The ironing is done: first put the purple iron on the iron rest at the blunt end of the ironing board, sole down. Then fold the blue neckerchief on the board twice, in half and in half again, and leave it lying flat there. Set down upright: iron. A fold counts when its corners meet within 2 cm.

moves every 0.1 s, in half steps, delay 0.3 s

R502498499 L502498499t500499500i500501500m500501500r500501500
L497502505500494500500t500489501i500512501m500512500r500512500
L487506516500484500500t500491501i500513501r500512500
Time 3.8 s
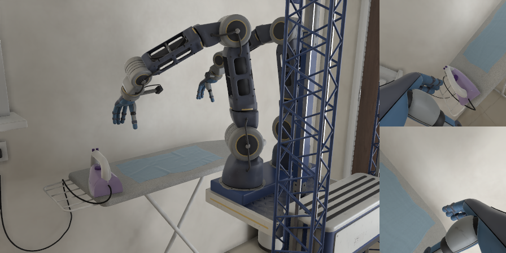C515 R519578671500600500439500580081t513490603i518589604m503590605r489590602e590502597 L445579559500600500561500421081t513510603i518411604m503411605r489410602e532502546

R503498497 L478510529500472500500t500493500i500506500m500510500r500510500
L468516540500462500500t500495500i500503500
L461522546500456500500t500483501i500509501m500504500
L457524552500450500500t500495500i500502500m500501500
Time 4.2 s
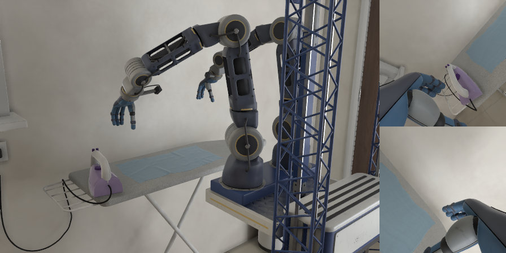C515 R519578671500600500439500580081t513490603i518589604m503590605r489590602e590502597 L442581562501600500567499426067t513501604i518423605m503421605r489421602e532502547

L457524552501450502500t500502500
L460522549500454503500
L465522545501458502500e469510547
L465522545501458502500i500499500e469514563
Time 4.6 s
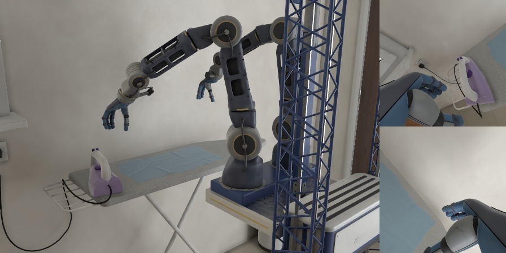C515 R519578671500600500439500580081t513490603i518589604m503590605r489590602e590502597 L433586573501600500589499453053t513492605i518427606m503425605r489423602e528503549

L463524547500454500500
L462526548500452500500
L459530550501448502500
L456536556501444502500
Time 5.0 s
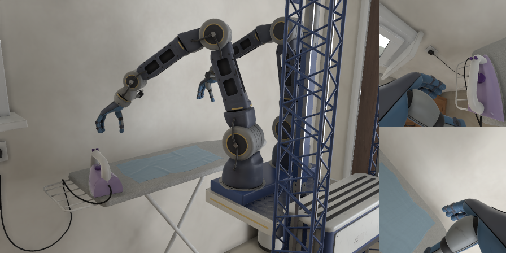C515 R519578671500600500439500580081t513490603i518589604m503590605r489590602e590502597 L424592585501600500599499489060t513497605i518424605m503425605r490423602e519506563

L456540556500444500500
L459540553498448501500
L465538545500464503500
L473534536501480502500
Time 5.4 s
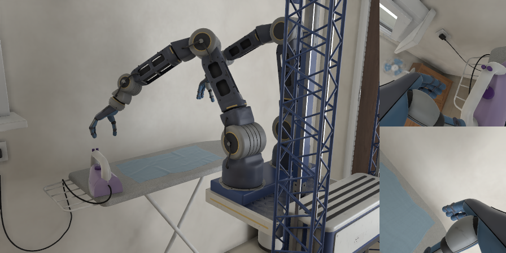C515 R519578671500600500439500580081t513490603i518589604m503590605r489590602e590502597 L414600597501600500596499529060t513497605i518424605m503425605r490424602e511518588

L480526522
L489518515500498500500
L495508507
hold
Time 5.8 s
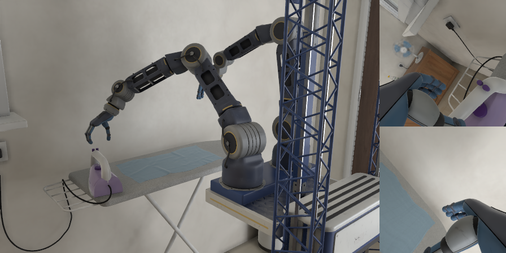C515 R519578671500600500439500580081t513490603i518589604m503590605r489590602e590502597 L407608605500600500589500546060t513497605i518424605m503425605r490424602e505529601

hold
hold
hold
hold
L502494496
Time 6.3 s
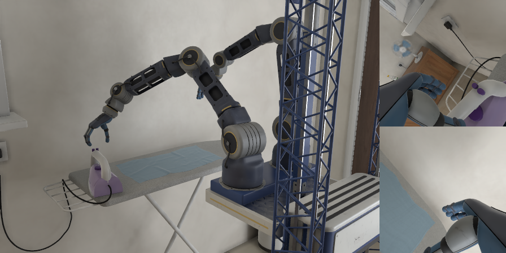C515 R519578671500600500439500580081t513490603i518589604m503590605r489590602e590502597 L406609606500600500589500546060t513497605i518424605m503425605r490424602e504531602

hold
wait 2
L502524496t500496500i500505500m500505500r500505500
L500550494
L500562494500502500500r500504500
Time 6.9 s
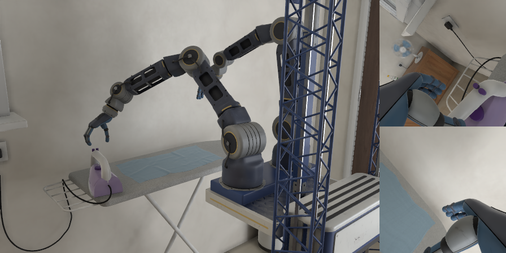C515 R519578671500600500439500580081t513490603i518589604m503590605r489590602e590502597 L406609606500600500589500546060t513497605i518424605m503425605r490424602e504530601

L499562496t500496500i500502500
L500550497t501480498i500511499m500506499
L502534499t500494500i500504500m500502500
L502516499t500504500i500497500m500499500
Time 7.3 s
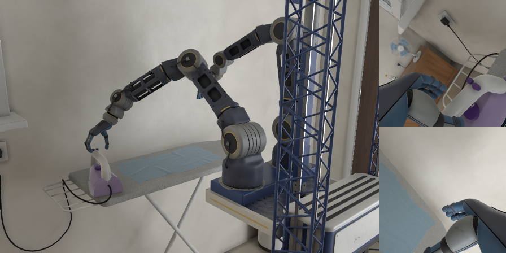C515 R519578671500600500439500580081t513490603i518589604m503590605r489590602e590502597 L406620605500600500589500546052t513494605i518429605m503429605r490428602e501536604

hold
Lm500498500
Lt500496500i500505500m500505500r500505500
Lt500496500i500505500m500505500
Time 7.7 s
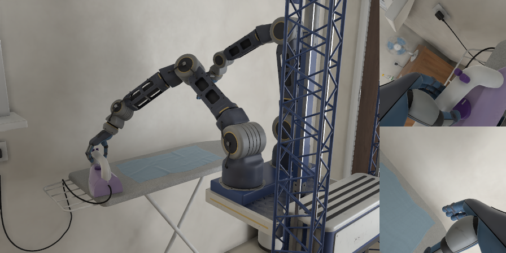C515 R519578671500600500439500580081t513490603i518589604m503590605r489590602e590502597 L406626605500600500589500546044t513488605i518432605m503431605r490429602e500538606

Lt500495500i500505500m500505500r500505500
Lt500496500i500505500m500505500r500505500
Lt500496500i500505500m500505500r500505500
Lt500496500i500505500m500505500r500505500
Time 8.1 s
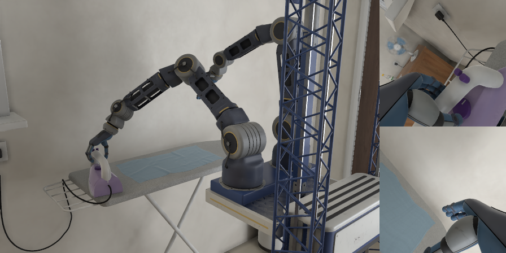C515 R519578671500600500439500580081t513490603i518589604m503590605r489590602e590502597 L406626605500600500589500546041t513487605i518434605m503434605r490433602e500538606

Lt500495500i500505500m500505500r500505500
Lt500495500i500505500m500505500r500506500
Lt500495500i500505500m500505500r500506500
Lt500495500i500505500m500505500r500506500
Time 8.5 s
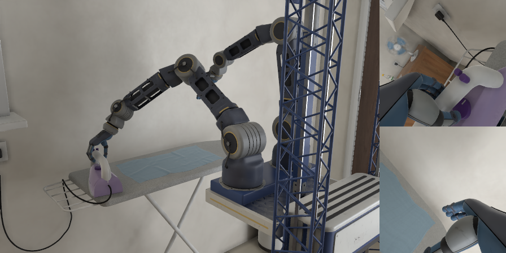C515 R519578671500600500439500580081t513490603i518589604m503590605r489590602e590502597 L406626605500600500589500546030t513483605i518440605m504440605r490439602e500538606

Lt500498500i500501500m500501500r500501500
Lt502477492i499512496m500506497r500504498
Lt505458477i499523489m500512494r501508497
Lt508450463i499531483m501517492r501510497
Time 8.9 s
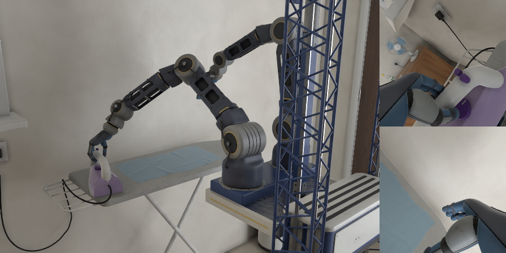C515 R519578671500600500439500580081t513490603i518589604m503590605r489590602e590502597 L406626605500600500589500546022t513479605i518445606m503445606r489444603e500538606

Lt508453465m501516492
Lt506462471i499531483m500514493r500509497
Lt504474481i499528484m500505499
hold
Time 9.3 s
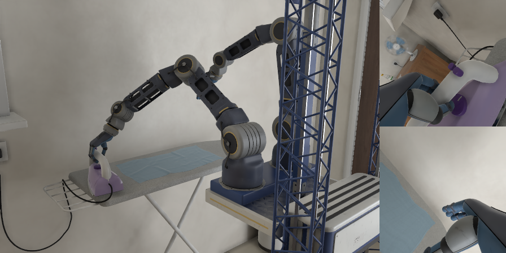C515 R519578671500600500439500580081t513490603i518589604m503590605r489590602e590502597 L406628605501600500589499546000t515461599i517450603m504455601r490450601e500539606

Lt505472480i499529483
hold
Lt505471478i499529483m500505498r501504499
hold
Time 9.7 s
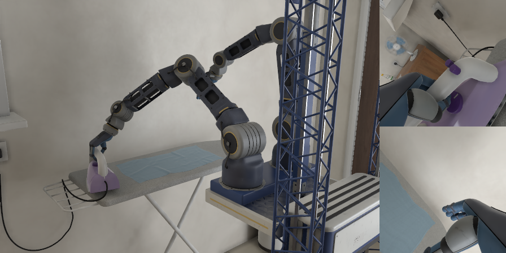C515 R519578671500600500439500580081t513490603i518589604m503590605r489590602e590502597 L406627605501600500589499546000t514458598i517453602m504459600r490454600e500538606

L502486499
L500474497
L493462495t505471478i499529482m500503498r500504498
L482454491501498502500
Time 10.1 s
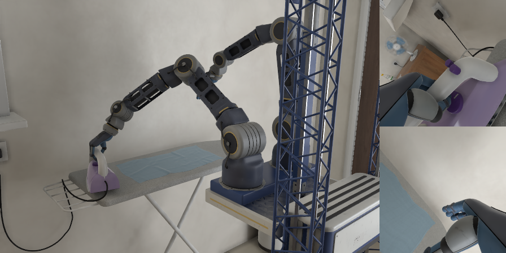C515 R519578671500600500439500580081t513490603i518589604m503590605r489590602e590502597 L406627605501600500589500546000t514459598i517453603m504460600r490454600e500538606

L470446486501496502500
L457450476498492501500
L446462473498488501500
L439478471500486500500
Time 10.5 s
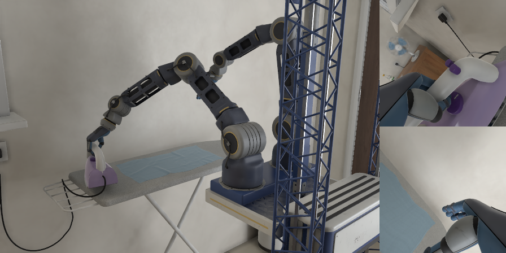C515 R519578671500600500439500580081t513490603i518589604m503590605r489590602e590502597 L403621604500600501588499547000t514459598i517454602m505460600r490455599e499536604

L439490471501486502500t505471479i498529481m499503499r500504498
L440504472500488503500
L445516476498490501500
L454526479500492500500
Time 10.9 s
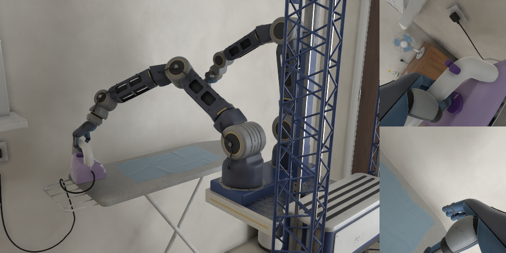C515 R519578671500600500439500580081t513490603i518589604m503590605r489590602e590502597 L389616597500600500583500556000t514459598i517454602m504460600r490456599e488542599

L465532483
L478532487
L489528493500500503500
L496520498t505471480i498529481r501504498
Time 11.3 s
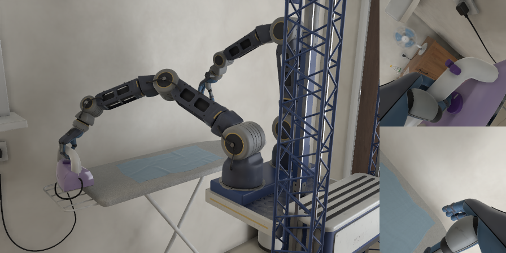C515 R519578670500600500439500580081t513490603i518589604m503590605r489590602e590502597 L379622593501600500580499560000t513459598i518454602m503461601r490456598e480551597

L502512499
L502508499
L502506499
L502502499
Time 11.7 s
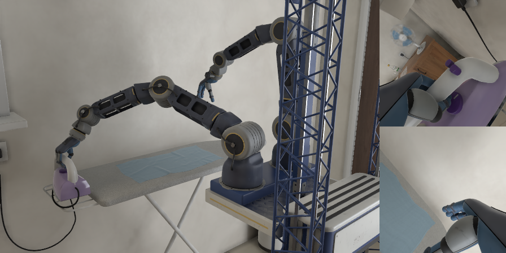C515 R519578670500600500439500580081t513490603i518589604m503590605r489590602e590502597 L376630592500600500580500560000t513459599i518455602m503461600r490457598e476557596

L503498500
hold
hold
Lt505471480i498530480m501502500
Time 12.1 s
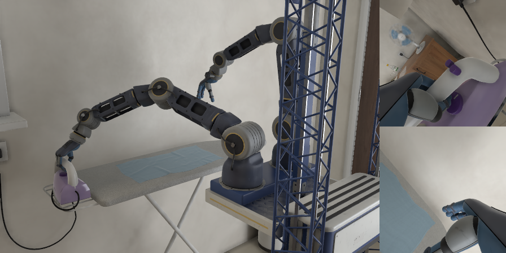C515 R519578670500600500439500580081t513490603i518589604m503590605r489590602e590502597 L376633592500600500580500560000t513459599i518455602m503461600r490457598e475559597

hold
hold
Lt505470480m500503499
hold
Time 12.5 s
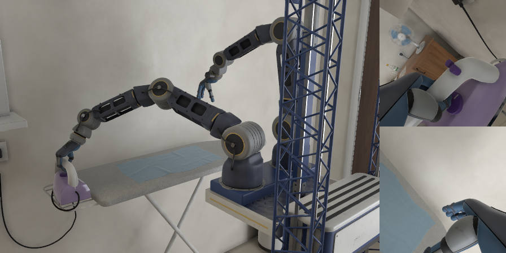C515 R519578670500600500439500580081t513490603i518589604m503590605r489590602e590502597 L376633592500600500580500560000t513460599i518455603m504461601r490457598e475559597

hold
Lt506469478i498530479m500503498r500504498
hold
L503492500
L503494500
L502496499
L502496499
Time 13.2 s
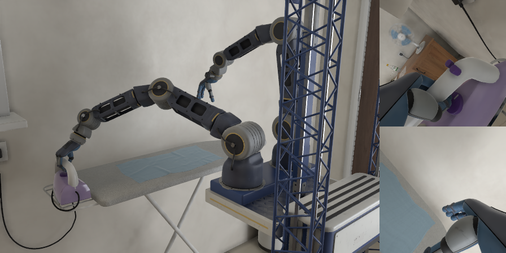C515 R519578670500600500439500580081t513490603i518589604m503590605r489590602e590502597 L376633592500600500580500560000t513460600i518455603m503462601r490458597e475559597

hold
hold
hold
hold
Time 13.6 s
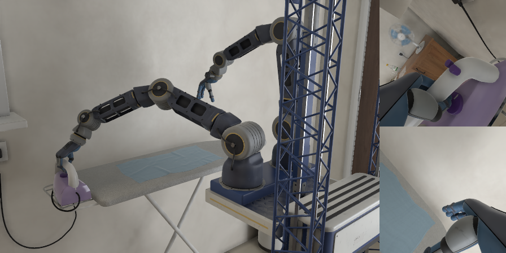C515 R519578670500600500439500580081t513490603i518589604m503590605r489590602e590502597 L376634592500600500580500560000t513460600i518455603m503462601r490458597e475560597

L504494499
L504498499i498531478m501502499r501504498
L503498500
L504498502
hold
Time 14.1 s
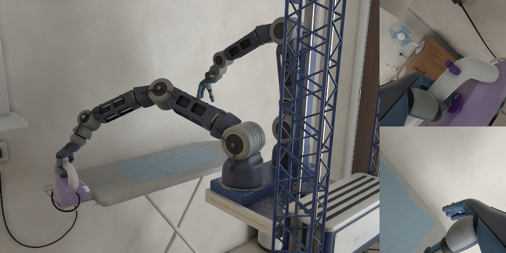C515 R519578670500600500439500580081t513490603i518589604m503590605r489590602e590502597 L376635592500600500580500560000t513460600i518456603m503462601r490458597e475560597

hold
hold
hold
hold
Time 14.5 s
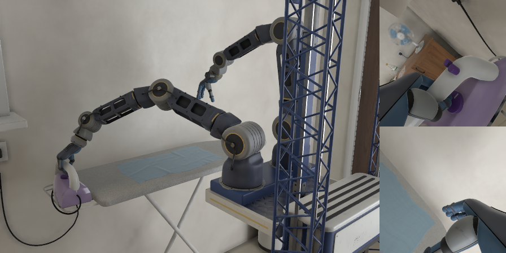C515 R519578670500600500439500580081t513490603i518589604m503590605r489590602e590502597 L377636593500600500580500560000t513460600i518456603m504461601r490458597e475561598

hold
hold
hold
hold
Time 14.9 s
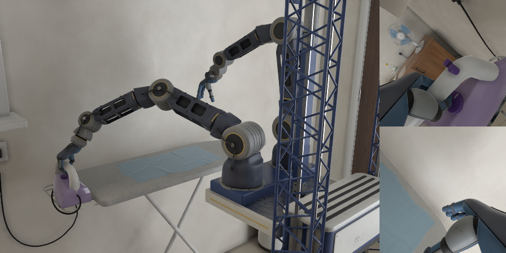C515 R519578670500600500439500580081t513490603i518589604m503590605r489590602e590502597 L377636593500600500580500561000t513460600i518456603m504461601r490458597e475561598

hold
L502492499
hold
Li498532477m500503498
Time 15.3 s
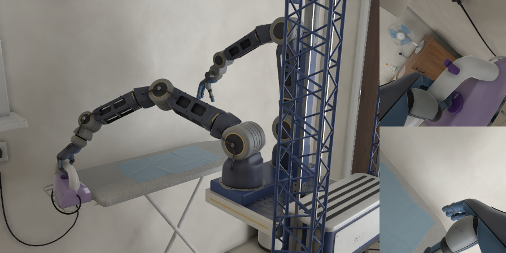C515 R519578670500600500439500580081t513490603i518589604m503590605r489590602e590502597 L377636593500600500580500561000t513460600i518456603m504461601r491458597e475561598

L502498499t504475485i498525484m500502499r500503499
Lt501491496i499509496m500501500r500501500
Lt500501500i500499500m500499500r500499500
Lt500503500i500497500m500496500r500496500
Lt500504500i500496500m500494500r500495500
Lt499522503i500481501m500479503r499480504
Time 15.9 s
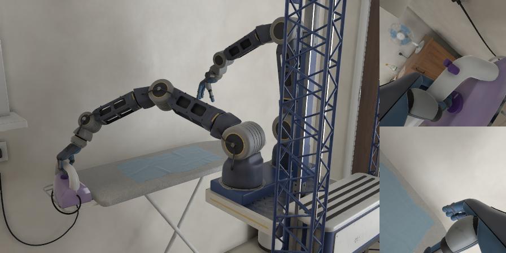C515 R519578670500600500439500580081t513490603i518589604m503590605r489590602e590502597 L377636593499600500580500560000t513461600i517455603m504462602r490458597e475561598

Lt499537503i500473502m500475504r500476505
Lt499530503i500480501m500475503r500481504
Lt500514501m499484501r500487501
Lt500502500i500498500
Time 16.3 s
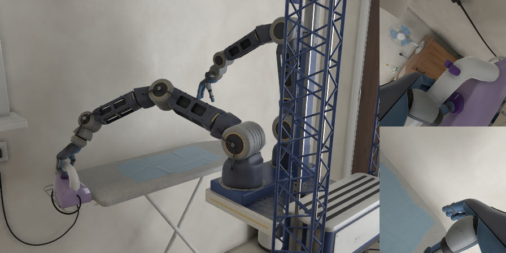C515 R519578670500600500439500580081t513490603i518589604m503590605r489590602e590502597 L377636593499600500580501560017t513474602i518441605m504448603r490445600e475561598

hold
Lr500498500
L503496500m500499500
L502482499
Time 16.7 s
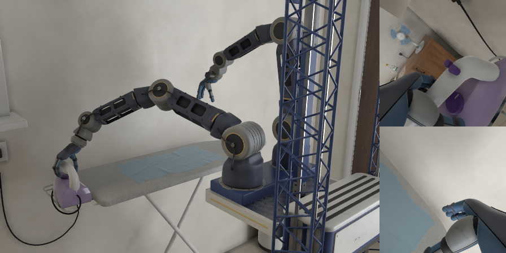C515 R519578671500600500439500580081t513490603i518589604m503590605r489590602e590502597 L377636593500600500580500560055t513495604i518427605m503427605r490427602e475561598

L502462499
L502442499
L502428499
L502420499
L507420502
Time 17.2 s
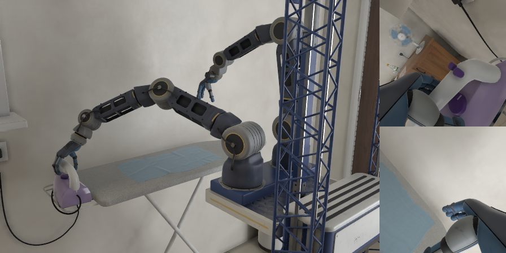C515 R519578671500600500439500580081t513490603i518589604m503590605r489590602e590502597 L377632593500600500580500560056t513495604i518427605m503427605r490426602e476559597

L527424519
L549430540502502499500
L566448557500512500500
L575468567500524500500t500494500i500505500m500505500r500505500
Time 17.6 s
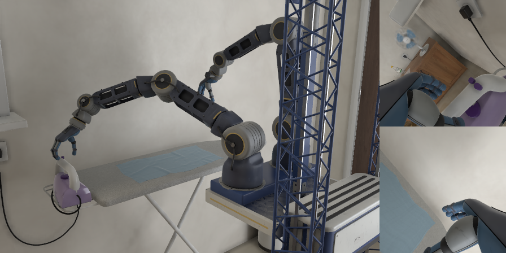C515 R519578670500600500439500580081t513490603i518589604m503590605r489590602e590502597 L378614593499600500580501560056t513495604i518427605m503427605r490426602e480549596

L580480574500534500500
L580486574499544498500t500494500i500505500m500505500r500505500
L579492575499554498500t500495500i500505500m500505500r500505500
R500500497t500505501i500495501m500494500r500494500 L576496575500562500500t500496500i500505500m500505500r500505500
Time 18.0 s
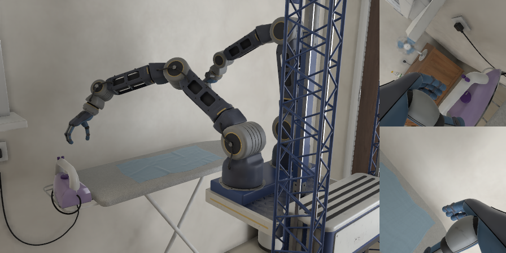C515 R519578670500600500439500580081t513490603i518589604m503590605r489590602e590502597 L392605607500600500587500550050t513492604i518429605m503429605r490429602e496536600

R496508493500492500500t500512501i500488501m500488500r500488500 L577500576500570500500t500487498i500508499m500504499
R490520488500482500500t500513501i500487501m500488500r500488500 L576502577500576500500t500498500i500502500m500502500
R486532483500472500500t500512500i500489500m500488500r500489500 L573504577502578499500t501483497i500510499m500506499
R482540479500466500500t500511500i500489500m500488500r500488500 L573508577502578499500t500505501i500498500m500500501
